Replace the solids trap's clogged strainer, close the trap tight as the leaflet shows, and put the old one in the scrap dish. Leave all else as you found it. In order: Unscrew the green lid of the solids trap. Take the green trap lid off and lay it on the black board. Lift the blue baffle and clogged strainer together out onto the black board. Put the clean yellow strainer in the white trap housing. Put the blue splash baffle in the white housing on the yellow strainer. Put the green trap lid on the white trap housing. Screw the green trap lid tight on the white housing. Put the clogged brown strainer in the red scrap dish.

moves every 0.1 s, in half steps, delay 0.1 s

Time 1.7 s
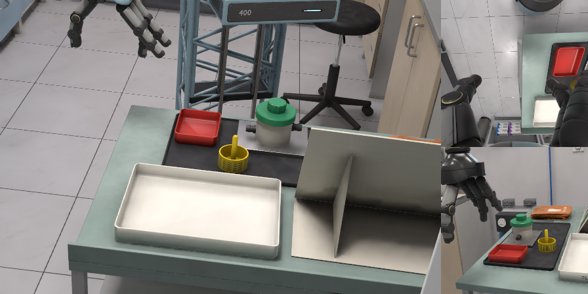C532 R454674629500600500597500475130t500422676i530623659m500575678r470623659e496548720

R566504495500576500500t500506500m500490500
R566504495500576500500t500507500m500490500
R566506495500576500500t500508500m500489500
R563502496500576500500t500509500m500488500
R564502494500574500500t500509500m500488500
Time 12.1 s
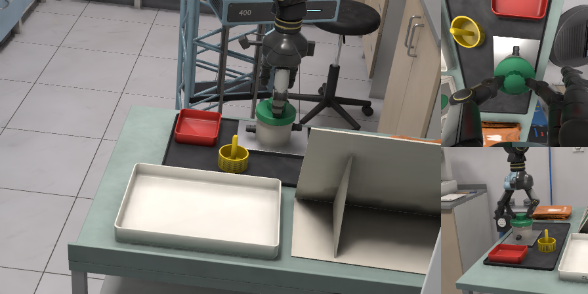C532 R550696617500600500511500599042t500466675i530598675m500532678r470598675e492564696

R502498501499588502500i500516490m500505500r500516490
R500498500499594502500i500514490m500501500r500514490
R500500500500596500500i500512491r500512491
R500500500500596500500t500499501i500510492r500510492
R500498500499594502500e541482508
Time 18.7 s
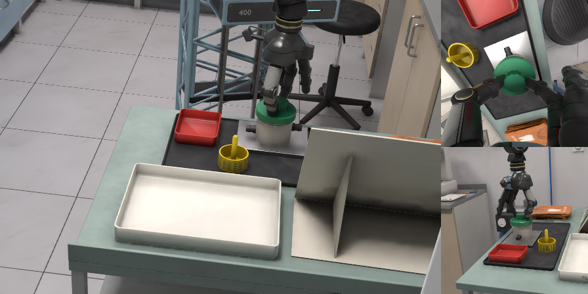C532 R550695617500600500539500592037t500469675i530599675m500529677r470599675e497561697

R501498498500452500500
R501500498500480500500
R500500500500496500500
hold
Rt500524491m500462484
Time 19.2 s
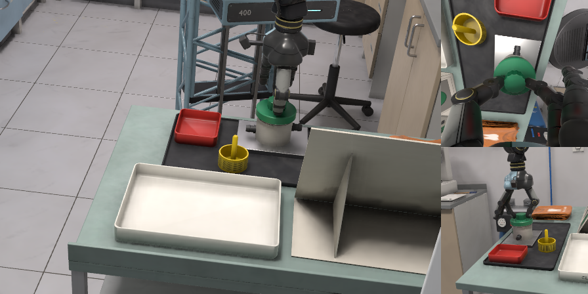C532 R550695617500600500502500600037t500469675i530599675m500529677r470599675e491565696

R501498498t500512496m500481494
Rt500499500m500499500
R500498500m500501500
R502498501t500499500
Rt500499500
Rt500499500m500500499
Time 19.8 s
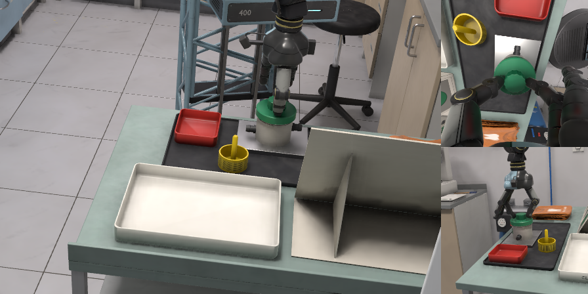C532 R550695617500600500503500600041t500468676i530599675m500532678r470599675e491565696

R500500500500516500500t500495500i500503498m500504500r500503498
R500500500500542500500t500493500i500514491m500506500r500514492
R500500500500568500500i500519487r500519487
R499498502500584500500t500497500i500519487m500502500r500518487
R500498500500592500500i500513490e542474509
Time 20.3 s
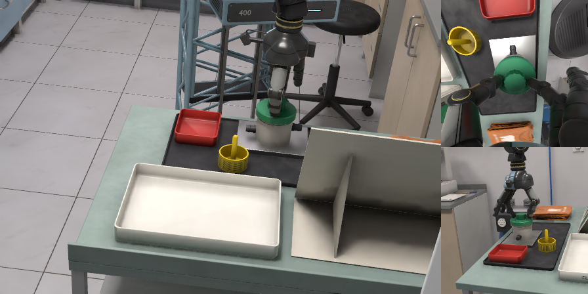C532 R550695616500600500531500595052t500462676i530610668m500537678r470612668e496562697

R500498500500594500500i500508494r500509493
R500500500500596500500i500503497r500508493
R499498502499596502500i500505496r500509492
R500498500499594502500r500505496
R500500500500594500500r500505496e539486507
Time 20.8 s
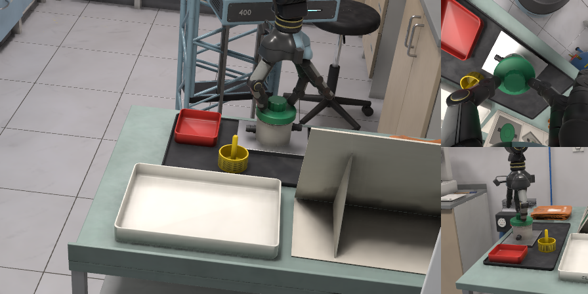C532 R550695617500600500594500535053t500461676i530622660m500537678r470620661e509555699

R500500500500594500500i500501499
R499500502500594500500
R500498500500594500500
R500498500500594500500r500502498
R500500500500594500500
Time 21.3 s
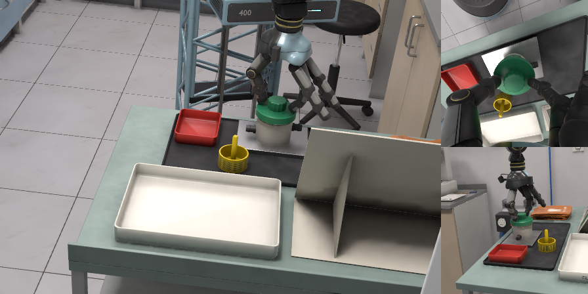C532 R550695617500600500585500448053t500461676i530625657m500537678r470623659e520551700

R500500500499594502500
R499498502499594502500e531492504
R499500502500594500500
R500500500500594500500r500503497
R503500499500594500500
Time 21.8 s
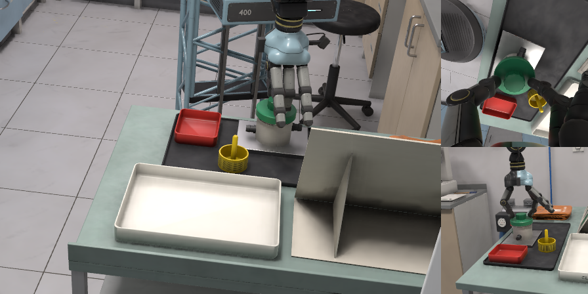C532 R550695617500600500512500401053t500461676i530625657m500537678r470623659e529549701

R502498501499594502500
R499498502499594502500
R500500500500594500500
R500500500500594500500
R498500499500594500500
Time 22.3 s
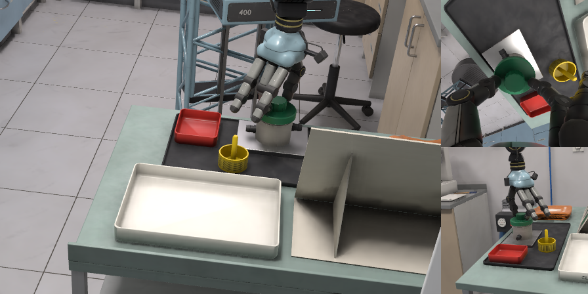C532 R550695617500600500430500429053t500461676i530625657m500537678r470622659e539548702

R500500500499594502500
R500500500499594502500e527500504
R500500500500594500500
R500500500500590500500
R500500500499578502500
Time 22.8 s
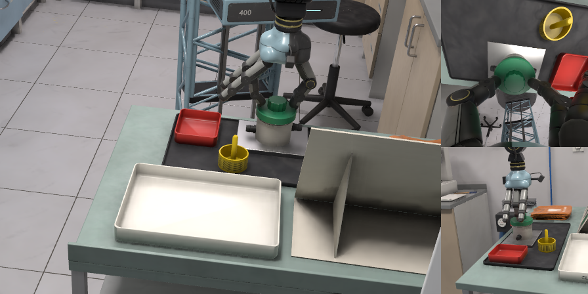C532 R550695617500600500401500511053t500461676i530625657m500537678r470622659e547548703

R502500501499558502500
R499500502500530500500
hold
hold
hold
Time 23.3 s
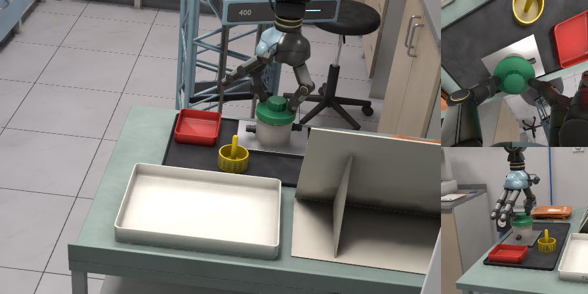C532 R550695617500600500415500553053t500461676i530625657m500537678r470622659e552548703

R501500498t500502500m500498500r500502498
Rt500505500m500494500
R500502500t500509500m500491500
R500500500500496500500t500511500m500489500
R500500500500474500500t500506499i500498502m500492498r500502498
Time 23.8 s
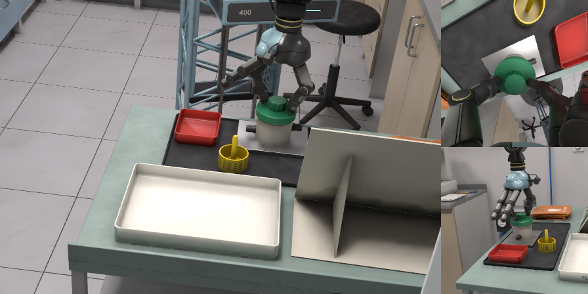C532 R550695617500600500415500552045t500465676i530625657m500532678r470621660e552549703

R500500500500448500500t500512496i500494505m500479493r500499501
R500500500500426500500t500521492i500493506m500464485r500496503
R500498500500410500500t500524491i500493506m500462483r500493506
R500498500500406500500t500526491i500492506m500460483r500492506
R500498500500406500500i500492506r500492506
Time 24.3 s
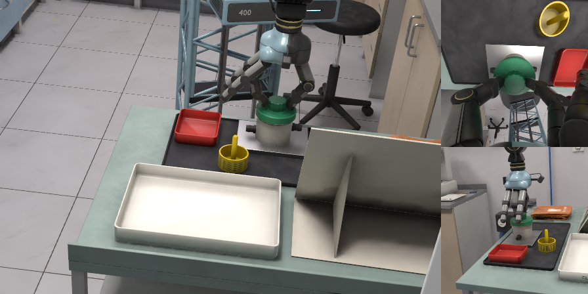C532 R550695617500600500400500502037t500469675i530619662m500529677r470617663e547548703

R500498500501404498500i500492506r500492505e459500499
R500498500501404498500i500492505r500494504
R498498499501406498500i500493504r500495503
R500498500500406500500i500497502r500494503
R500498500500406500500i500495503r500496502
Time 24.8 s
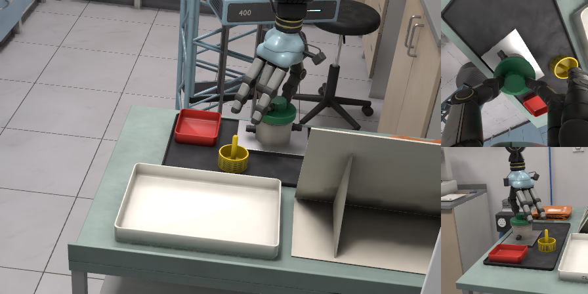C532 R550695617500600500437500423037t500469675i530606671m500529677r470607671e538549702

R500498500501406498500i500495503r500496502
R500498500501406498500i500497501r500495502e460504497
R500498500500406500500i500498501
R500498500500406500500i500498501r500495502
R500498500500404500500i500496502r500496502
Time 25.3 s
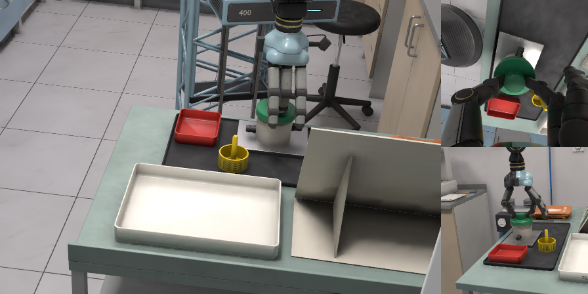C532 R550695617500600500521500402037t500469675i530602673m500529677r470599675e529549702

R500498500501404498500
R501498498502406501500e457512493
R501498498502406501500
R500498500500406500500t500526490i500498501
R500498500501406498500
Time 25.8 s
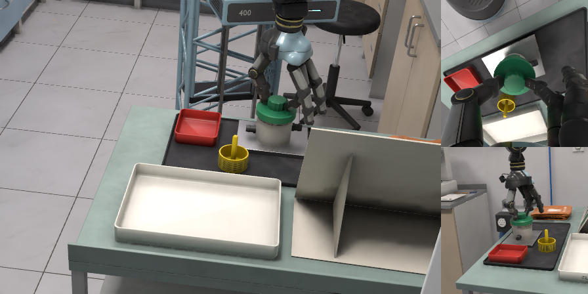C532 R550695617500600500590500456037t500469675i530598675m500529677r470595676e519552700

R501498498500404500500
R501498498500404500500
R500498500500406500500
R501498498500406500500e451522491
R501498498502406501500
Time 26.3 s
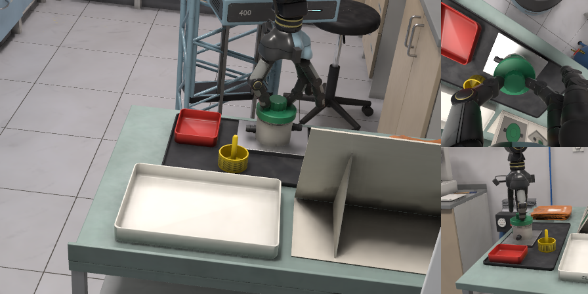C532 R550695617500600500590500543037t500469675i530597676m500529677r470595676e507555699

R501498498500406500500
R501498498500406500500
R500498500500414500500
R500500500500426500500
R501498503500452500500
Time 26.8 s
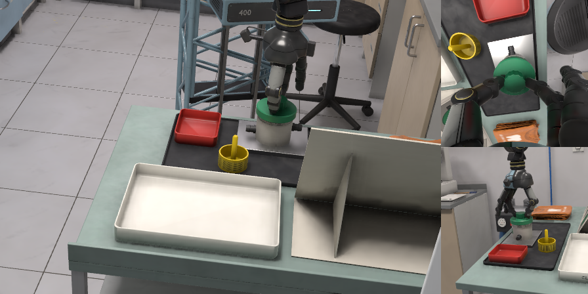C532 R550694616500600500525500597037t500469675i530597676m500529678r470595676e495562697

R500494500500480500500
hold
R500498500
hold
hold
R500498500
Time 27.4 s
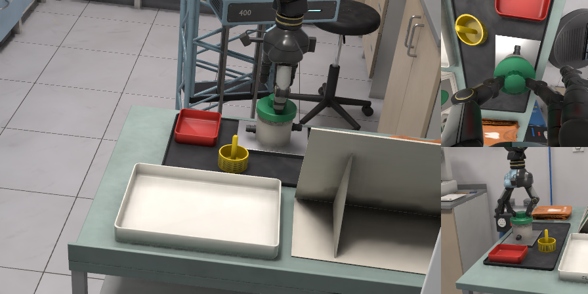C532 R550693617500600500503500600036t500470675i530596676m500529678r470595676e492564697

R500488500
R502474501e496494509
R508462502500504500500
R518458499500508500500
R545472499500522500500
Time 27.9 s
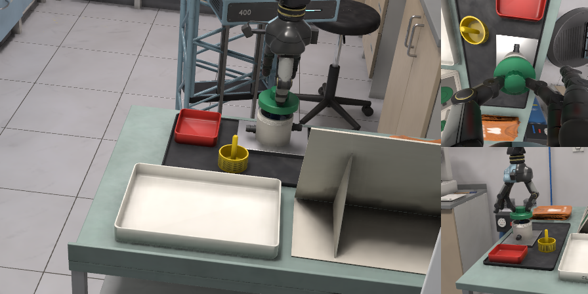C532 R551687617500600500505500600036t500470675i530596676m500529678r470595676e492562699

R573494499502536501500
R591514498502544501500
R598524497500546500500
R595536500498546499500
R589548499498542499500
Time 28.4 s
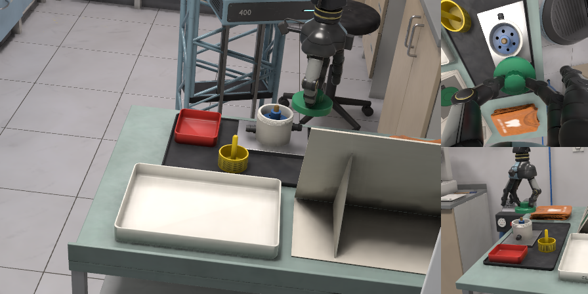C532 R573689616500600500540500592036t500470675i530596676m500529678r470595676e506560693

R572560498500534500500
R551566499500524500500
R531566499498516499500e524530463
R517560501498508499500
R506550501
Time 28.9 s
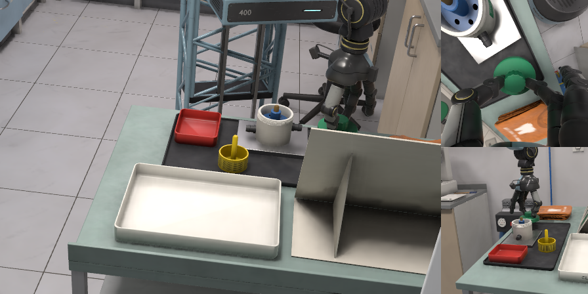C532 R588706616500600500562500578036t500470675i530596676m500529678r470595676e520567681

R503538499498500499500
R500524500
R500514500
R500506500500500500500
hold
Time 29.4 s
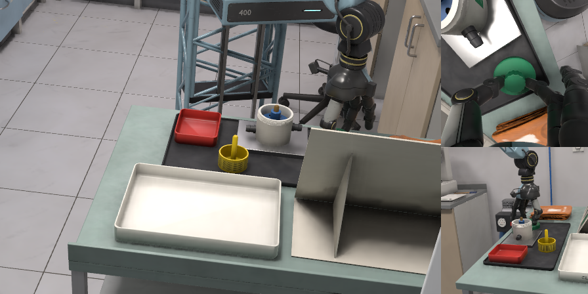C532 R588714616500600500563500578036t500470675i530596676m500529678r470595676e522571677

hold
Rt500513496m500479493
R500498500t500499500m500499500
Rm500501500
hold
Rt500500499
R500498500t500499500m500500499
R500488500t500495500i500502499m500504500r500502499
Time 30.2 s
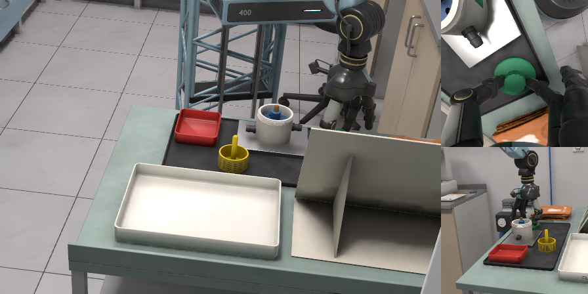C532 R588713616500600500563500578041t500468675i530596676m500532678r470595676e522571676

R499476502t500493500i500515492m500506500r500516492
R495456502500502500500i500520487r500522487
R487442500500504500500t500497500i500519487m500502500r500521486
R460440501500512500500i500511492r500515489
R434444500500520500500t500500501r500510492
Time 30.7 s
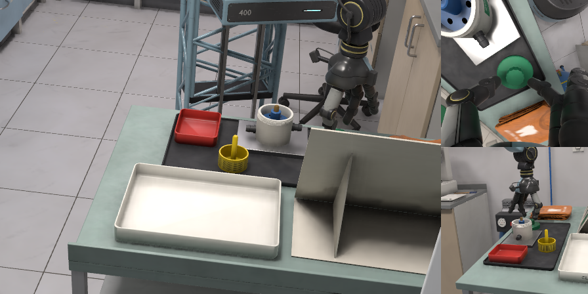C532 R587705616500600500564500577053t500461675i530612667m500537678r470614666e521566681

R418450502500524500500r500506495
R412456504502526501500i500507494r500503497
R411466503502528501500
R410476500500528500500e464482540
R420488501500524500500e467488529
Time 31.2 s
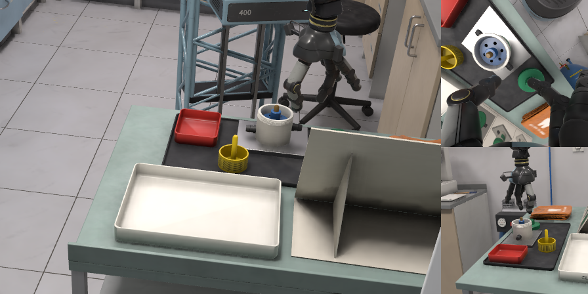C532 R566692616500600500579500561053t500461676i530623659m500537678r470624658e513556695

R435496503502518501500e479492521
R457498502502512501500
R473498501500508500500
R487498500
hold
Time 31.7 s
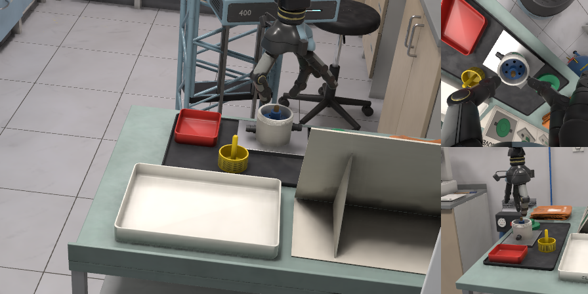C532 R550690617500600500588500548053t500461676i530624658m500537678r470624657e507554701

hold
R500510500t500502500m500499500
R500522500t500505500m500495500
R500530500t500505500
R500532500t500505500m500495500
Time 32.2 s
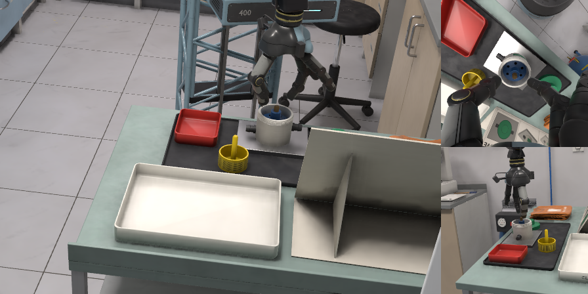C532 R550692617500600500588500547050t500462676i530624658m500536678r470624657e507555700

R500526500t500506500m500496500
R500516500t500506500m500496500
R500506500t500505500m500496500
Rt500505500m500496500
Rt500505500m500496500
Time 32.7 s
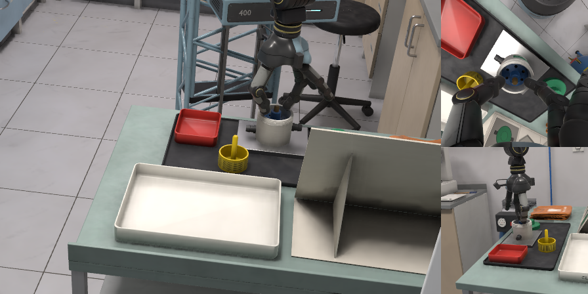C532 R550698617500600500588500547036t500470676i530624658m500529678r470624657e506557697

Rt500505500m500496500
Rt500505500m500496500
Rt500505500m500496500
Rt500505500m500496500
Rt500505500m500496500
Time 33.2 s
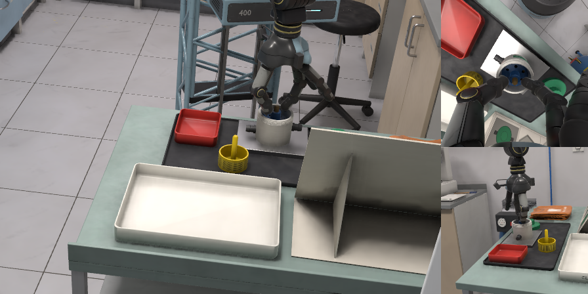C532 R550698617500600500588500547023t500477676i530624658m500523678r470624657e506557697

Rt500505500m500496500
Rt500505500m500496500
Rt500505500m500496500
Rt500501500m500496500
Rt500504498m500495498r500499501
Ri500497502m500493497r500495505
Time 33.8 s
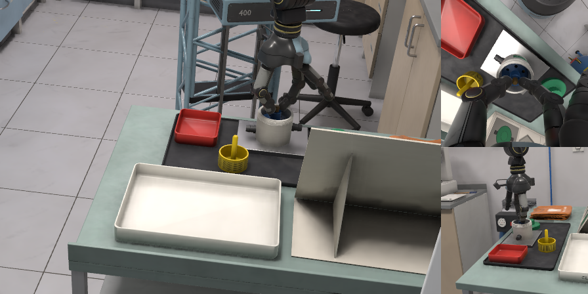C532 R550698617500600500588500547012t500483676i530624658m500518678r470624657e506557697

Rt500507498i500495504m500491497r500493506
Rt500507498i500494505m500491497r500493506
R500498500t500508497i500492506m500490497r500494505
R500490500t500508497i500492506m500489496r500493505
R500474500t500509497i500492506m500488496
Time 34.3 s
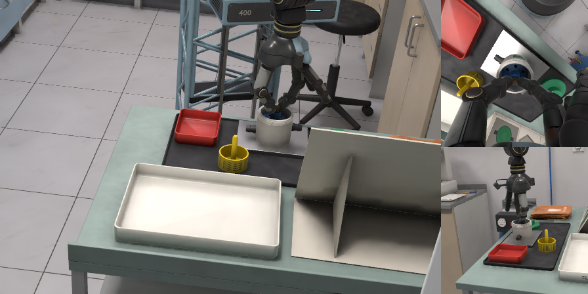C532 R550698617500600500588500547008t500485676i530618663m500516677r470617663e506557697

R499450502t500510496i500492505m500487495
R500432500i500492505m500486494r500494504
R503430499t500511496i500493504m500484494r500492505
R505440494t500511495i500492505m500483493r500492505
R516460474i500492504r500494504
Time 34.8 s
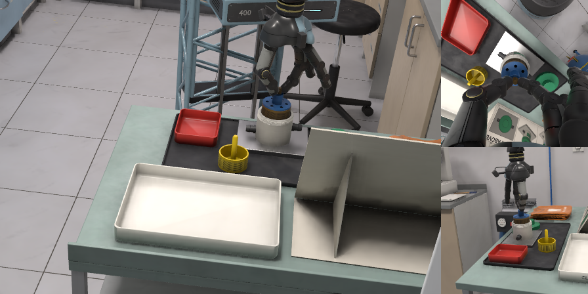C532 R550684616500600499588500547007t500485676i530606671m500516677r470608670e508552705

R528478449r500495503
R540498428
R548510416i500496502r500499500
R549528417r500499500e516558417
R544544424e517562420
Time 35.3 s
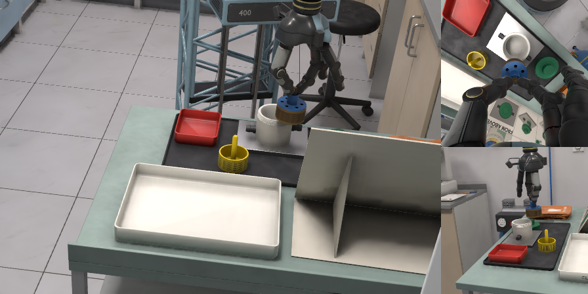C532 R558680602500600500588500548007t500486675i530597675m500516677r470600674e511558694

R537556435r500497501e518560429
R531562448r500496502
R522560462
R515554472r500496501
R508544484
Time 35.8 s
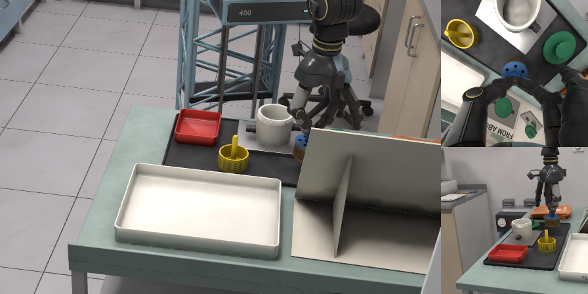C532 R567694586500600501588500547007t500486675i530595676m500516677r470597676e515574676

R503538495
R500524500
R502516501
hold
R499504502
